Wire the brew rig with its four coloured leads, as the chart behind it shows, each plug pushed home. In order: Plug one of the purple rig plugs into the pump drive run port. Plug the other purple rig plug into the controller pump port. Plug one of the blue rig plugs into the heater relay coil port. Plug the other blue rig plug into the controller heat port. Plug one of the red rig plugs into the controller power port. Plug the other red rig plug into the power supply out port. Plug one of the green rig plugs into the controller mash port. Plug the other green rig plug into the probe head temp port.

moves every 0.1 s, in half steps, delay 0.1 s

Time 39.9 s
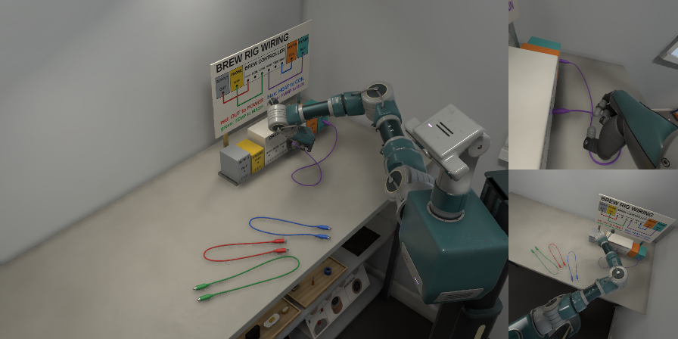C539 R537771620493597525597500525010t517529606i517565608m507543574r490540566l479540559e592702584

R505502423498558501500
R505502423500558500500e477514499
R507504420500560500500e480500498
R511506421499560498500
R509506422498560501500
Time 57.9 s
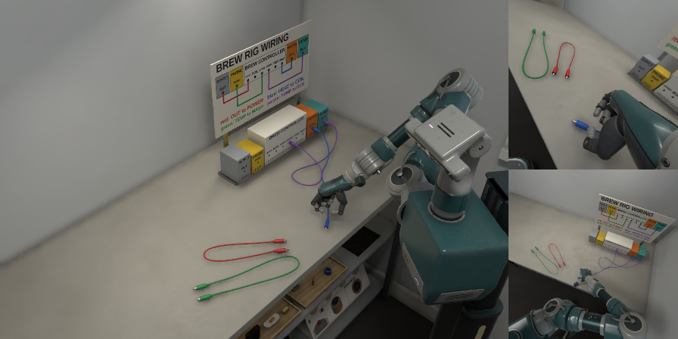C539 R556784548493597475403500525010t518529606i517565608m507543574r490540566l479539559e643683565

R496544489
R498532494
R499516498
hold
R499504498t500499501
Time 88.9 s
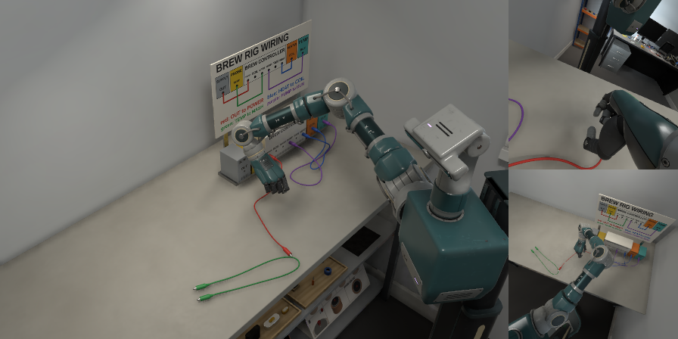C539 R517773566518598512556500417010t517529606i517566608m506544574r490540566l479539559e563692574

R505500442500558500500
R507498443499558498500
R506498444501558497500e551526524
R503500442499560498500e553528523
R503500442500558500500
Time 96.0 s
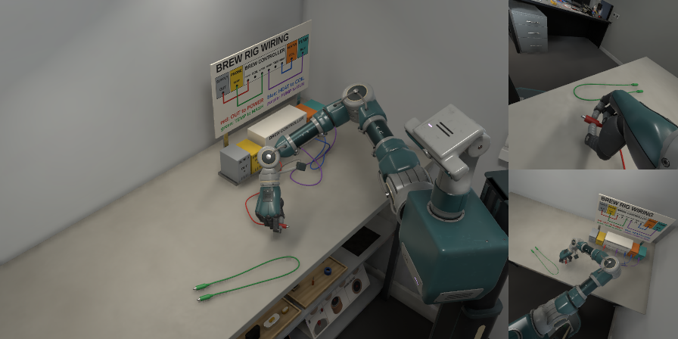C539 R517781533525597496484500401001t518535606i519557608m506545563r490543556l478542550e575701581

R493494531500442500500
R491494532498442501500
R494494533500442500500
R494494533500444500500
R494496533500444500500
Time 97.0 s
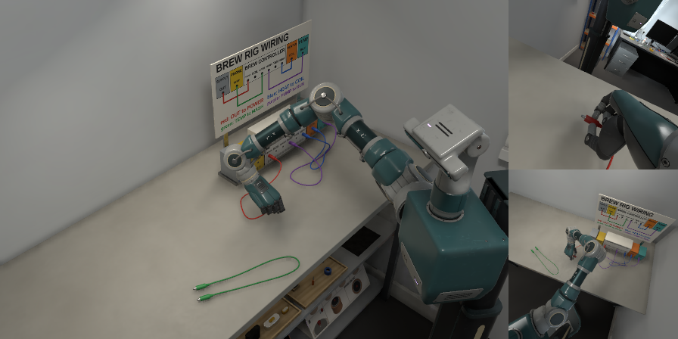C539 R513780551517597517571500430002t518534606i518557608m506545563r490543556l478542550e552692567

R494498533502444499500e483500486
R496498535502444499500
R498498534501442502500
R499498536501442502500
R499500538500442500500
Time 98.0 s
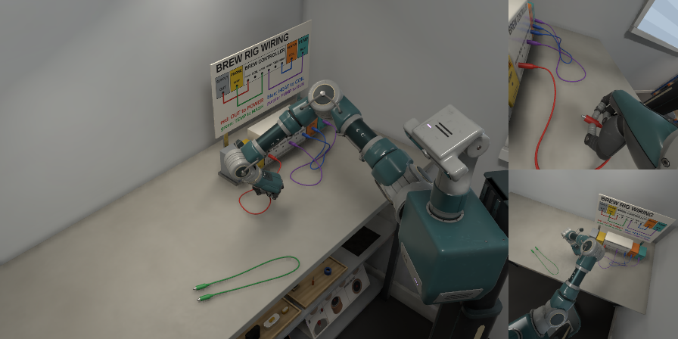C539 R509780570495597523597500523001t518534606i518557608m506545563r490543556l478542550e552689566

R499504536501444502500t501505498i501495497
R497506537500446500500t501506497i501494497
R492508536502450499500t501508496i501492496
R489506533502466499500t501505498i501495498
R489502526503484501500t501506497i501494496
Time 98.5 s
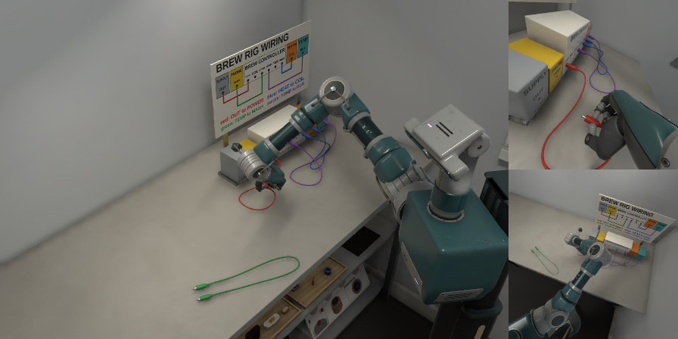C539 R507782581484597517573500568001t518535606i518557607m506545563r490543556l478542550e561690572

R492500515501496502500t501505498i501495497
hold
hold
hold
hold
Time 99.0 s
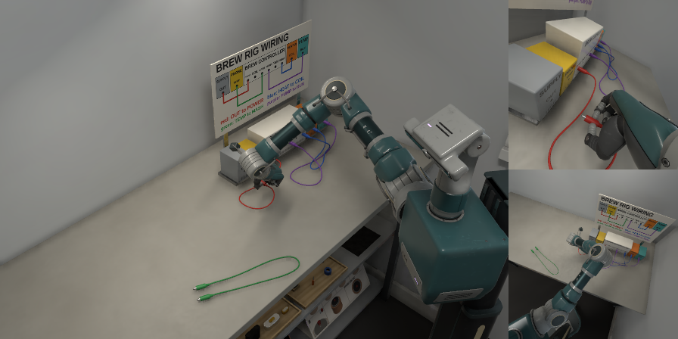C539 R505782584483597517571500570001t518535606i519557607m506545563r490543556l478542550e561690572

R492498509
R479496521500498500500
R471496528
R470498530499498498500
R473498527
R474498525500498500500
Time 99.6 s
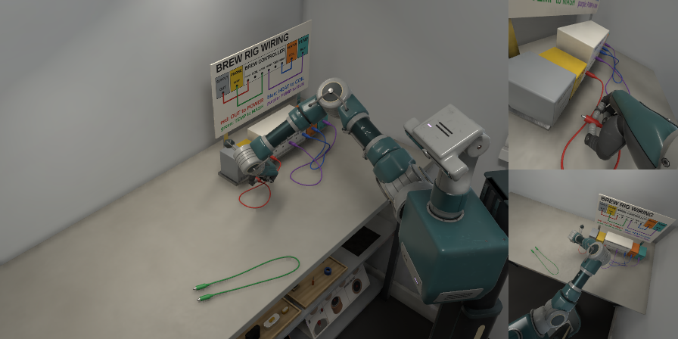C539 R500782589484597516570500571001t518535606i519557607m506545563r490543556l478542550e558690570

R481498521
R486498517
R489496512
R492498507
R495498506
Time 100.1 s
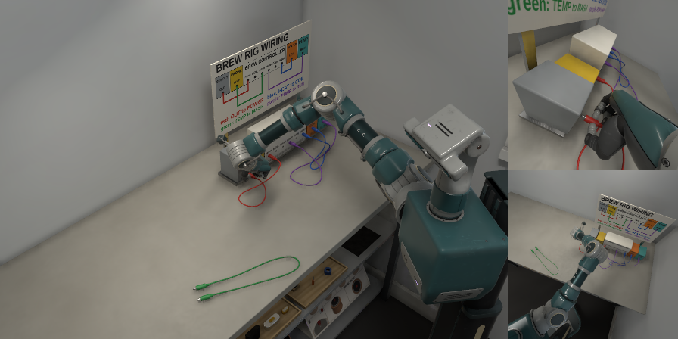C539 R494782595484597516570500572001t518535606i519557607m506545563r490543556l478542550e554691569

R495498506
R497498505
R497500505
Rt500506497i501493497
Rt501508496i502492496
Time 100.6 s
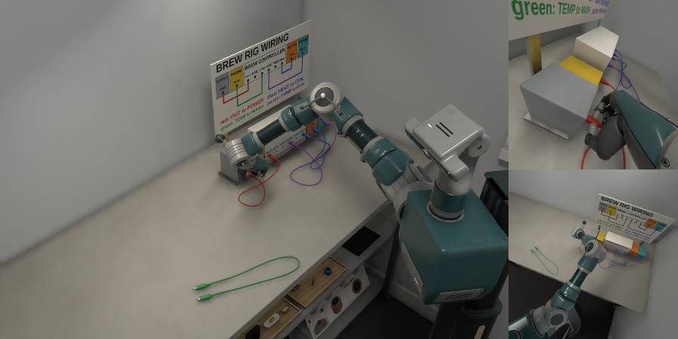C539 R493782596484597516570500572001t518535606i518557607m506545563r490543556l478542550e553692568

Rt502509496i502491495
Rt502510495i502490494
Rt502511494i502488493
Rt502512494
R498496501t503518490i504483489
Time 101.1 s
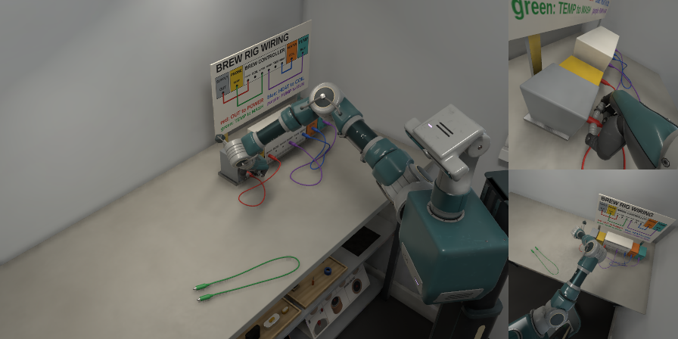C539 R493783596484597516570500572000t517535605i519557607m506545563r490543556l478542550e553692568

R494496502t503519488i504481487
R492494502t504521488i505480487
R489496505
R487496506t504520488
R487496506i505479486
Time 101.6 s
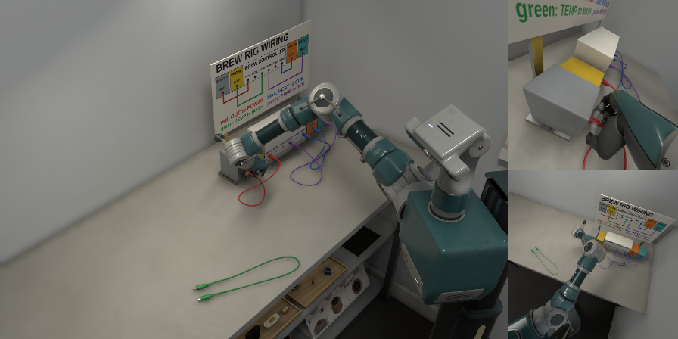C539 R492782597484597516570500572000t517537605i518557608m506545563r490543556l478542550e552692567

R487496506
R488496508
R488496508
R488496508
hold
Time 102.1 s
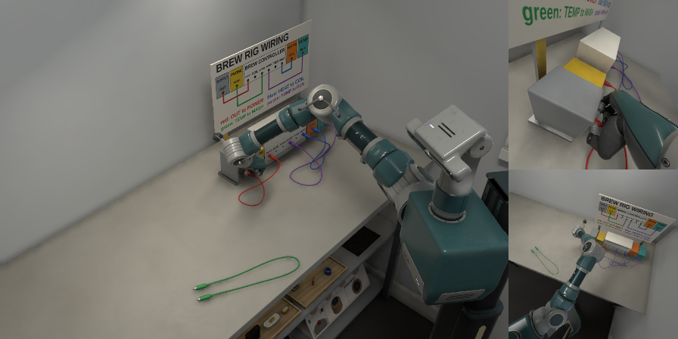C539 R491782598484597516570500571000t515537605i518557608m506545563r490543556l478542550e551693567

hold
R493498504
R500498500
R502498499
R502498499
hold
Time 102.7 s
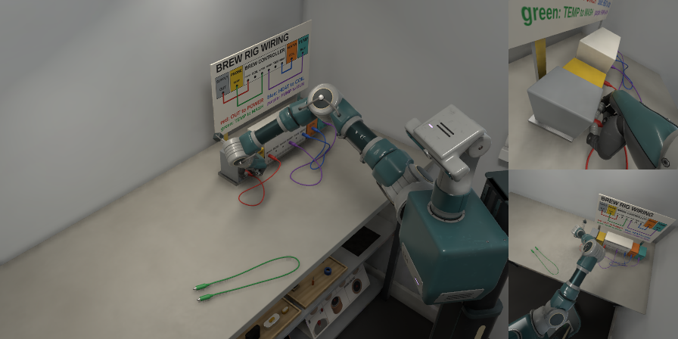C539 R491782598484597516570500572000t516537605i518557608m506545563r490543556l478542550e552692567

hold
Rt503515491i503484490
Rt501506497i501494497
Rt500499500i499500500
Rt500499500i499501500
Rt501498500i500501500
Rt501498500i500502499
Rt500494500i499506499m500500502r500499501l500499501
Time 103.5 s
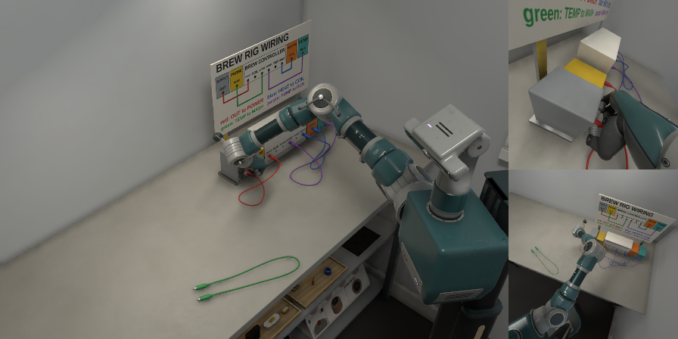C539 R491782598484597516570500572004t516534605i518560608m506545563r490543556l478542550e552692567

Rt501493502i499507499m500499506r500499502l501497503
R503498497t501495501i499504500m500498507r500498506l500499504
Rt501499500m500499507r500499504l501499504
R503496497t501501500m500500506r500498506l501500506
R505484496r500499505
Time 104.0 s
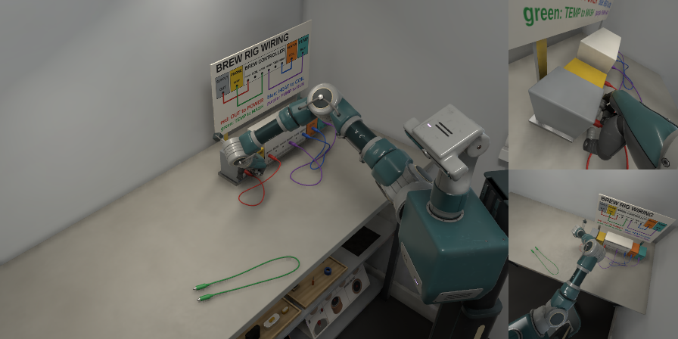C539 R491782598484597516570500572011t517528606i517566608m506543571r490541561l478539555e552692567

R510470493499500503500
R521456481495496506500m500500501r500500502e545488524
R534454468494492506500r500500501l500500501e566494536
R543464464492488507500e579512545
R543478464490486507500e583540550
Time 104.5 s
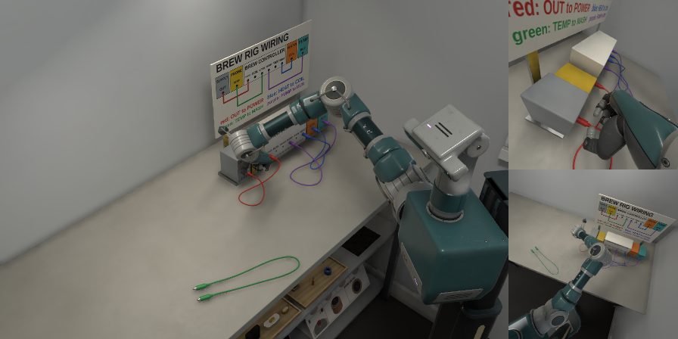C539 R497773593479597511566506575011t517529607i517566608m506543574r490540566l479539560e565690574

R543488464490484507500e585570551
R541490464492484509500e581586544
R535494466492486509500e568578531
R527498464494488506500e540542515
R523500466495490504500e526494504
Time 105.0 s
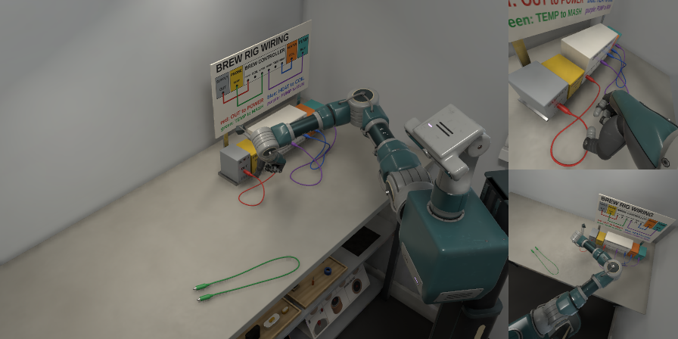C539 R505771584471596500555516582011t517529607i517566608m506543574r490540566l479539560e583706583

R523500468495490504500e520464498
R524500469495490504500e522448495
R524500469495490504500
R523500468493488504500
R516500438489482505500
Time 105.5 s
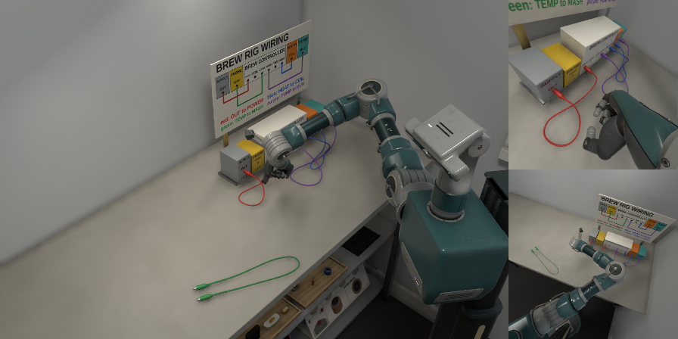C539 R510772577469595494548521585011t517529607i517566608m506543574r490540566l479539560e587698583

R509498401487472506500
R493500389489470505500
R476502403491472505500
R466506418490476503500
R463504421492478502500e457682497
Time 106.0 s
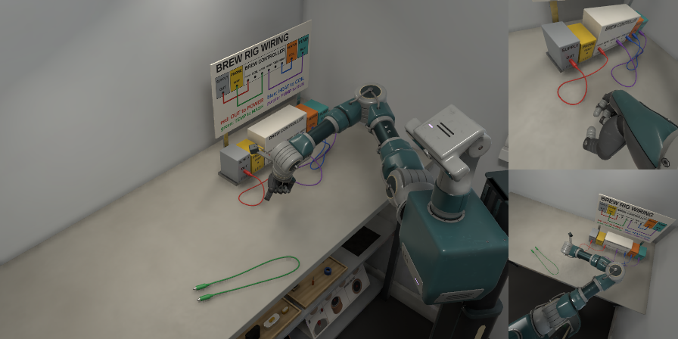C539 R508772554468592479527530592011t517529607i517566608m506543574r490540566l479539560e586702583

R462502418496478501500e442690476
R455500409499476503500e427640462
R450500400501474502500e412582452
R443498390503472501500e401554445
R438498383507470502500e393544431
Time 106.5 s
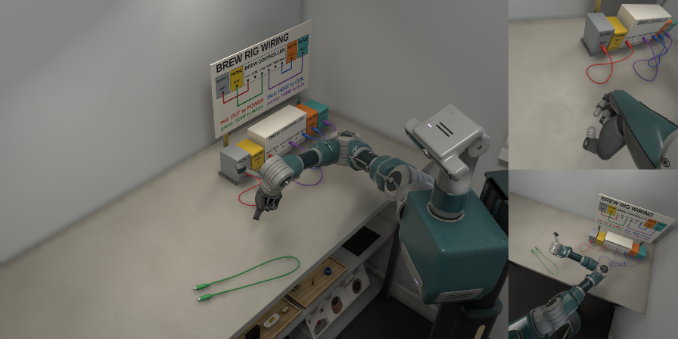C539 R497772532472591470507533594011t517529607i517566608m506543574r490540566l479539560e570739577

R436502382511472501500e394522428
R435504380513472502500e395498426
R434502382516472503500e398480421
R442504386518474505500e410480419
R448508393520476504500e421484416
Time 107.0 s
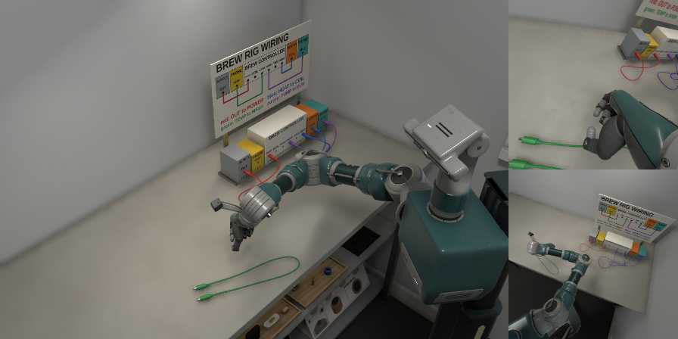C539 R481773502479594475483522596011t517529607i517566608m506543574r490540566l479539560e542743558

R457514402521480506500e435488420
R466518412519482507500e443476426
R477522426517488507500e456474438
R483524440514492506500e465474448
R491524457510494505500e477484461
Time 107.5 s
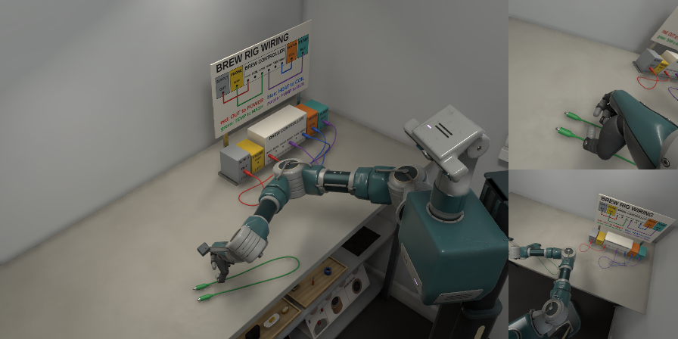C539 R471779479477597489467503594011t517529607i517566608m506543574r490540566l479539560e524737535

R495518470e483480474
R499512484503500501500
R502504493
hold
hold
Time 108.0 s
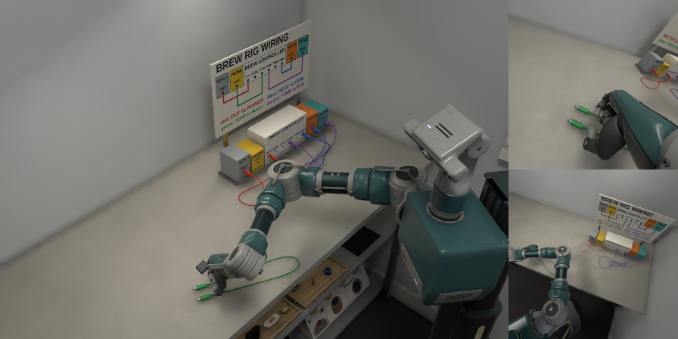C539 R469781476476597491466500594011t517529607i517566608m506543574r490540566l479539560e522734531

hold
R489514493500498500500e496492493
R477530488e491486484
R475542487501498502500e490486482
R482546491501498502500e493494485
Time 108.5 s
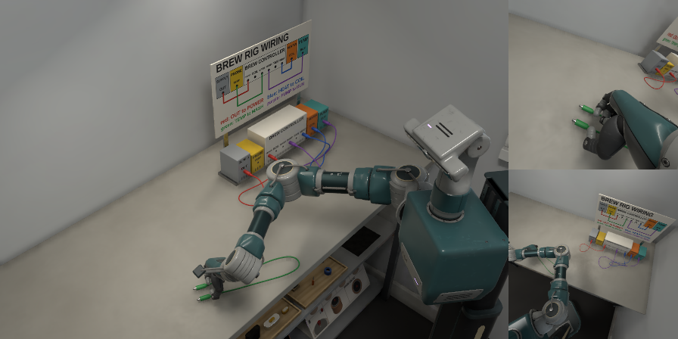C539 R466786474476597491465500594011t517529607i517566608m506543574r490540566l479539560e521733530

R492540494e497502490
R497530499e498504492
R501518497e502508499
Re502508499
R502516499i500501502
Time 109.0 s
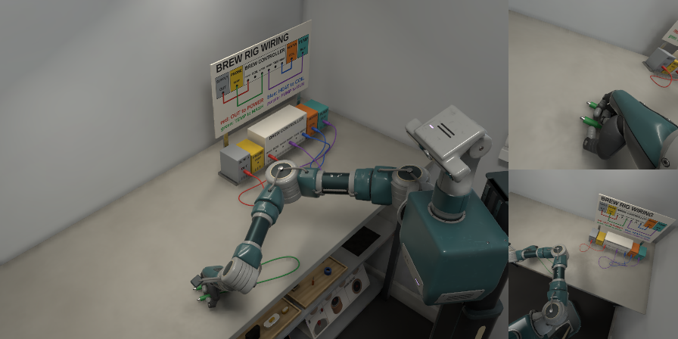C539 R464791473475596492465499593010t517529607i518564606m506543574r490540566l479539560e520732527

hold
Ri499503503
Ri499504503
Ri500501500
hold
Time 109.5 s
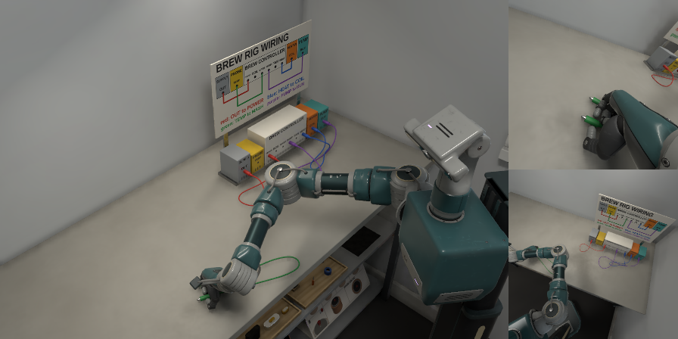C539 R464793473475597491465500594010t518529606i518564608m506543574r490540566l479539560e520732527

hold
Ri499501500
Rt500504500i500496500
Rt499505500i500495500
hold
Ri501495500
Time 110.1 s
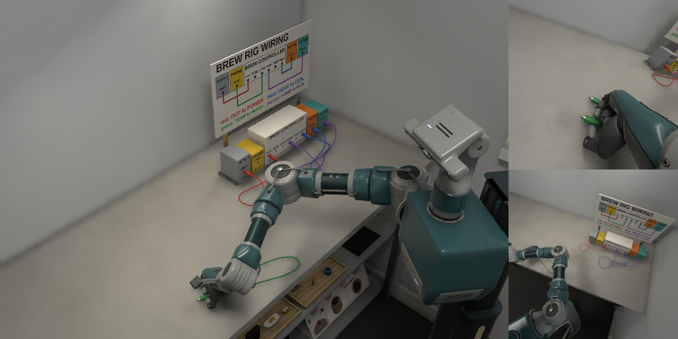C539 R464793473476597491465500594006t518532606i518562608m506543574r490540566l479539560e520733527

Ri501495500
Rt500501500
Rt500501499i500498498l500500499
Rt501507496i501494495m500500497r500500497l500500497
Rt502512494i502489493
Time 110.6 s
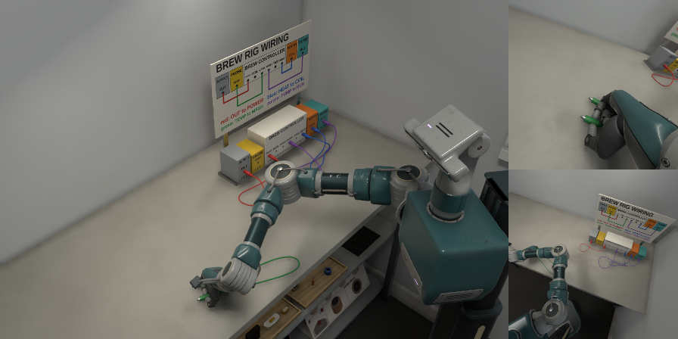C539 R464793474476597491465500594002t517533606i519558608m506543574r490540566l479539560e520733527

Rm500500497r500500497l501500497
R502498499t501510496i502490496m500500497r500500497l501501498
R502492499t500505499i501495499m500500497l501501498
R501484497t500504499m500500497r500500497l500501498
R501474497m500500497r500500497l500500498
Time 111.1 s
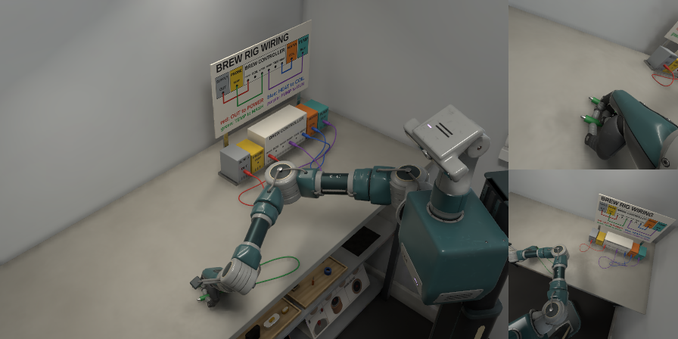C539 R464793474476597491464500593001t518535606i519557608m506543569r490540561l479540555e520732527

R502466499m500500497l500500498
R503462501m500500497r500501497l500501498
R503462501e498474507
R502466499t501505497m500501498l500501498e497468505
R502472499e496468501
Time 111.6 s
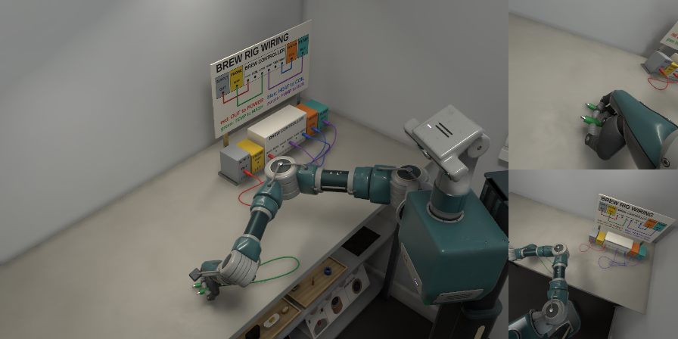C539 R464785474476597491464500593001t517534606i519557608m507543564r490541557l478541552e519726529

R503484497r499501499
hold
hold
R502498499
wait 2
R510500513497500499500
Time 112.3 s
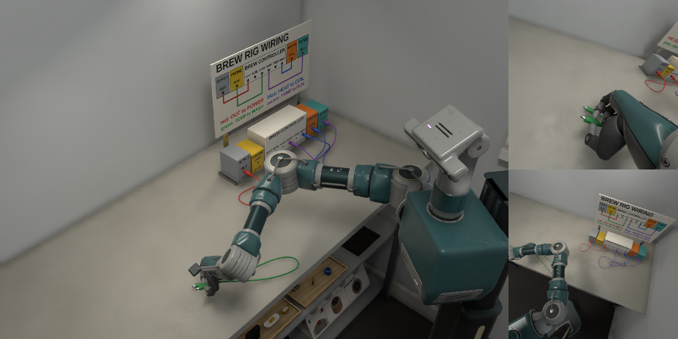C539 R464782474476597491464500593001t518535605i519557608m506544563r490542556l478541551e519724528

R522500529495502497500
R534498548491506497500
R541496558489510497500
R550496574486514496500
R560498586486516496500
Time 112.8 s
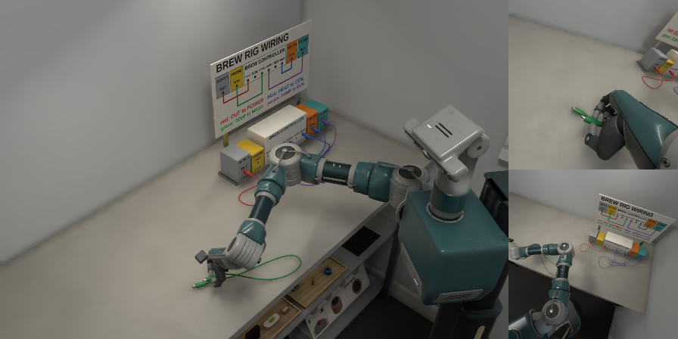C539 R471782484477596485469507595001t518535605i519557608m506544563r490542556l478541551e526724543

R564496597488518495500
R566496603489520497500t501506497i501493496m500501499r500501500
R567496607491522497500t501508496i501492495
R571496608491524499500t501506497i501493496r500501499
R573496605495524497500t501505498i501494497
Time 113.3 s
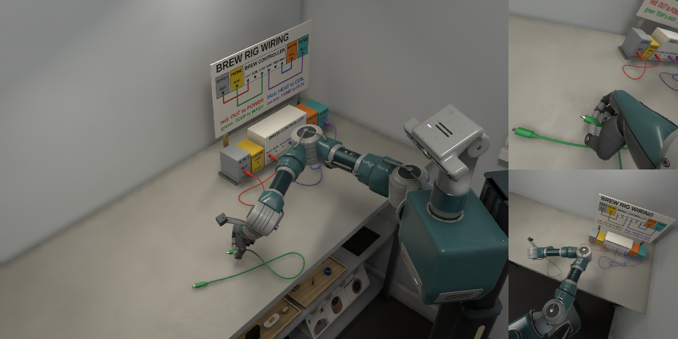C539 R485781507477595479484517597001t518535605i519557607m506545563r490542556l478541551e541723563

R573496605497524499500i501495497
R570496604499524498500i501494497
R569496606500526500500t500505498i501495497
R566496605504526499500
R566496605506526498500
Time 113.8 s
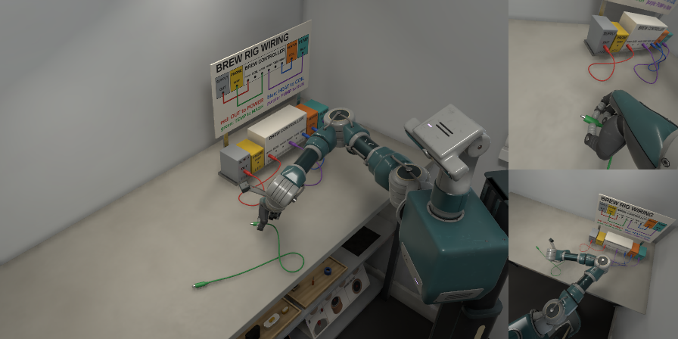C539 R505780537472594482507520598002t518535606i518557607m506545563r490543556l478541551e573719581

R569496602508526498500
R572494603510528497500
R571494606513530494500
R567496609515530493500e582490508
R567498607517530493500
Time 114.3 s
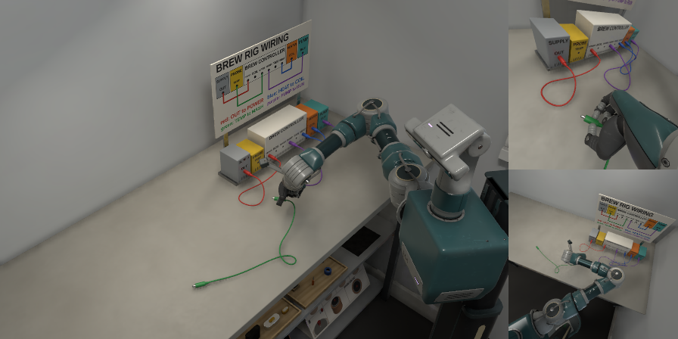C539 R520779562472596495529514595002t518535606i518557607m506545563r490543556l478541551e593714585

R566496603518530492500
R567496601520530490500
R565496601521530487500i501494497
R557500602523530487500
R544504600522530485500
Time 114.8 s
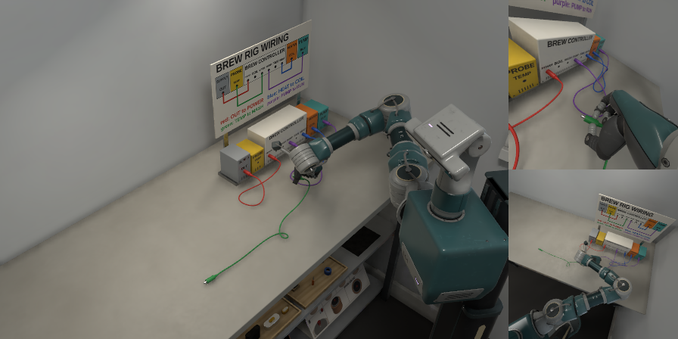C539 R537779590481597516553496585002t518535606i518557607m506545563r490543556l478541551e608711585

R527510594521528485500t501507497i502493497
R510514585519522486500t501508496i502492496e468510504
R499512570515518489500t501510495i502490495e461516504
R493508557512514490500t501511494i501489493
R488504542508508493500t501512494i501488493
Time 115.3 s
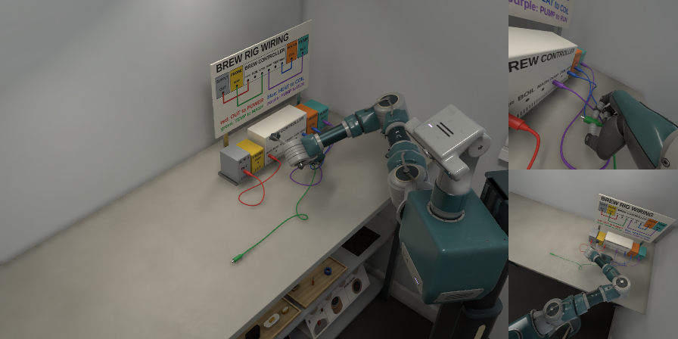C539 R544781614498594534568476569001t518535606i520557608m506545563r490543556l478541551e603712585

R488502529505504496500t501508496i501492495
R492500513504502499500t501504498i501496497
R497498503502500499500
R501498497
Ri500495498
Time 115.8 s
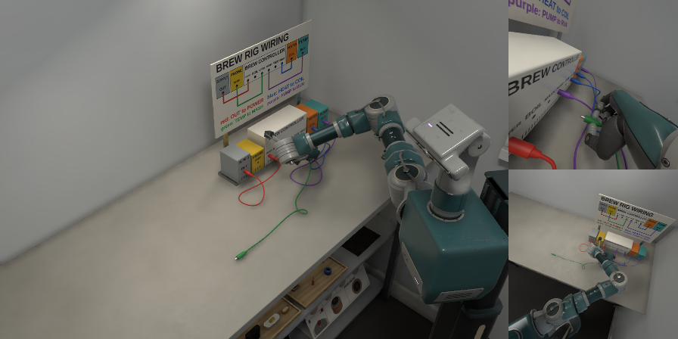C539 R541782621503593538570471565002t518535606i519557607m506545563r490543556l478541551e598713585

hold
R495500504
R484502515
R474502525
R472500530
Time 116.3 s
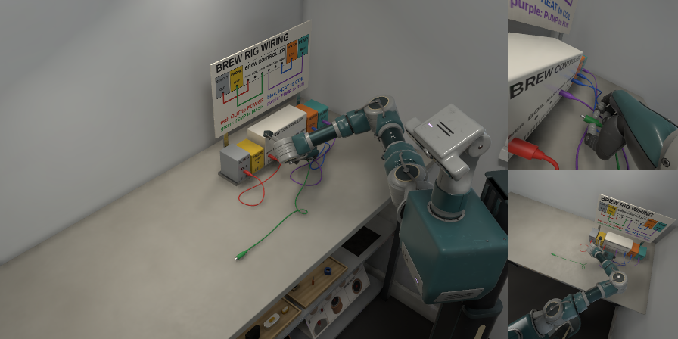C539 R540782622503593538570471565002t518535605i518557608m506545563r490543556l478541551e597713585

R471498528
R472496525
R477498520
R483498518
R486498515
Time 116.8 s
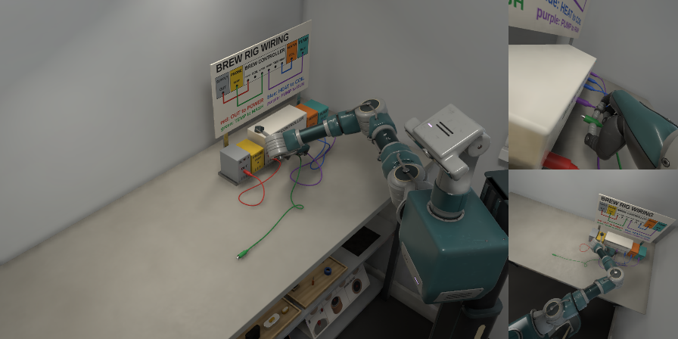C539 R532783630503593538570471565002t518535605i518557608m506545563r490543556l478541551e589716585

R488496510
R492498507
R494498506
R495498506
R495496504
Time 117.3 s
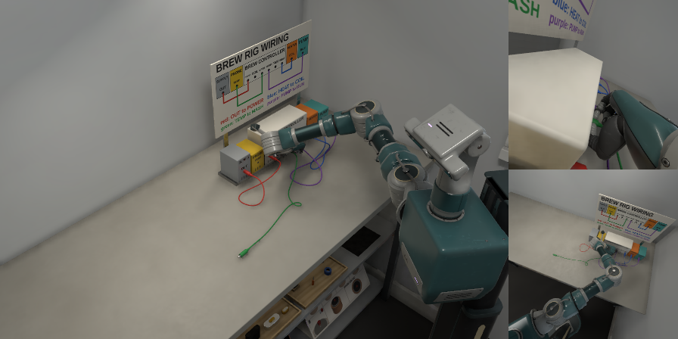C539 R529782633503593538570471565002t518535605i518557608m506545563r490543556l478541551e587716585

hold
R499498503t500506498i501493496
Rt501507497i502492495
Rt501509496i502490494
Rt502510495i502489494
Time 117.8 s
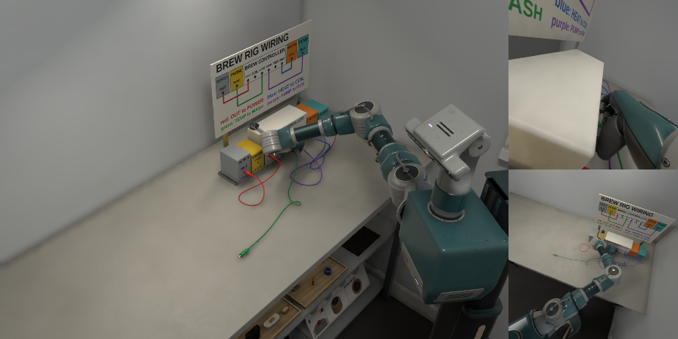C539 R529782633503593538570471565001t517535605i518557607m506545563r490543556l478541551e586717584

Rt503514493i503486492
R496500499t503519489i504482488
R492500502t503520488i504481487
R490500503t504521488i505480486
R489500504
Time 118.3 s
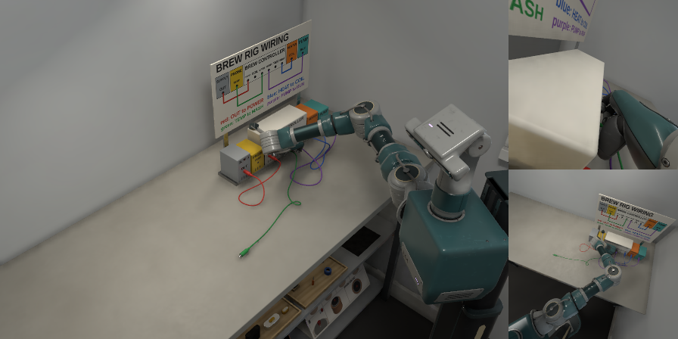C539 R529782634503593538570471565000t517536605i519557607m506545563r490543556l478541551e586717584

R487500506
R488500508
R488500508500498500500
R488500508
hold
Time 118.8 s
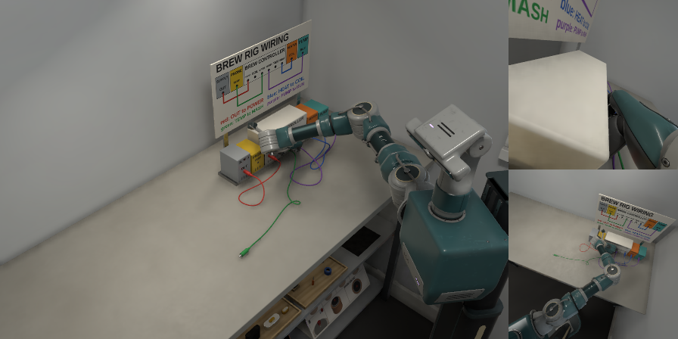C539 R527782635504593538570471565000t516536605i519557607m506545563r490543556l478541551e584717584

hold
hold
hold
R497500503
R502498499
R502498499
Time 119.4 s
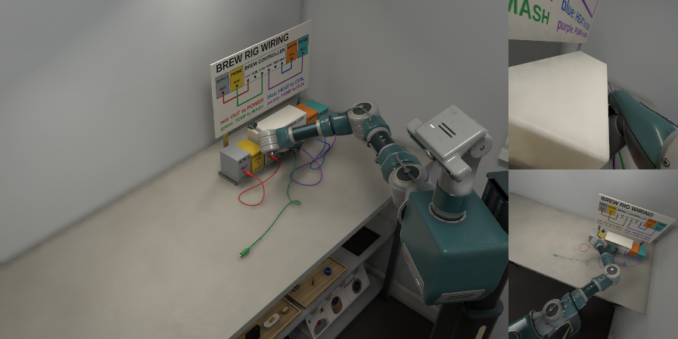C539 R527782635503592538570471566000t516536605i519557607m506545563r490543556l478541551e585717584

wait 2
Rt502511494i502489494
Rt499500500i500499500
Rt500499500i500501500
R500500500t500499500i500501500
Rt501498500i500501499
Rt501497501i500502499
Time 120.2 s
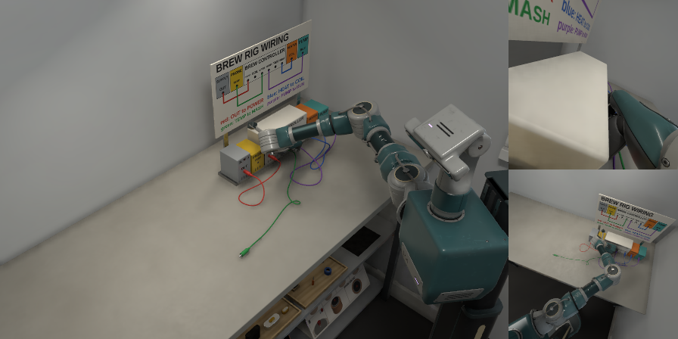C539 R527782635503593538569471566002t515535605i518559608m506545563r490543556l478541551e585717584

Rt501493501i499507500m500499504r500499504l500500502
Rt502492501i499507500m500498507r500499503l500499503
Rt501496500i499504500m500498507r500498507l501498506
Rt501500500m500499507r500499504l500499503
R503490495t500502500i500499500m500500505
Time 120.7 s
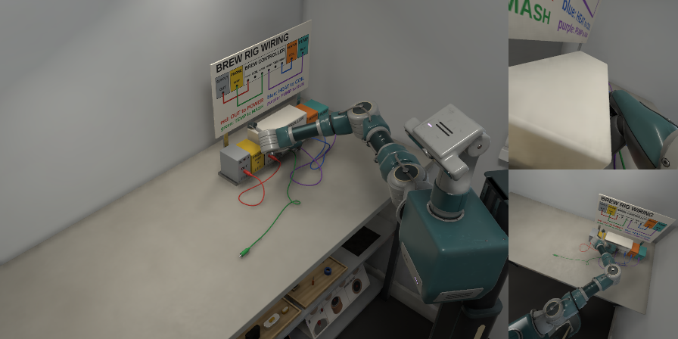C539 R527782635503593538569471566013t517527606i517566607m506543569r490541560l478540554e585717584

R503478491r500500502l500500502
R506464479500496500500t500501500r500500502
R515452466499492503500r500500502
R530454447497482503500m500500501r500500502l501500502
R551468430495470504500r500500502e594478504
